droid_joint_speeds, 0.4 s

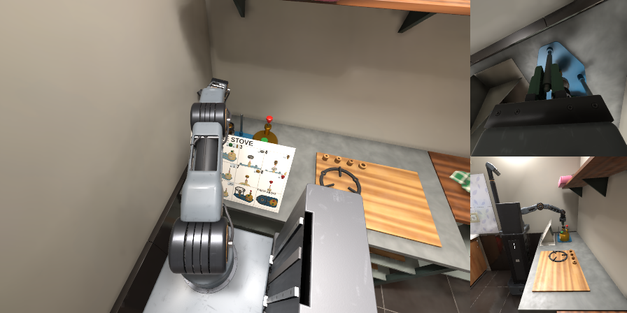R joints 75 69 46 12 60 -69, 257 -614 167, 20 -5 -98, -21 -98 0, 13. Torso joints 595. Base. Head -75 52. Camera -40 94 836, 16 -59 -79, -97 -26 0

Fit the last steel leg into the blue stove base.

[-0.01, 0.00, 0.01, 0.00, -0.01, 0.00, 0.91, 0.000, 0.000, 0.000, 0.000, 0.00, 0.00]
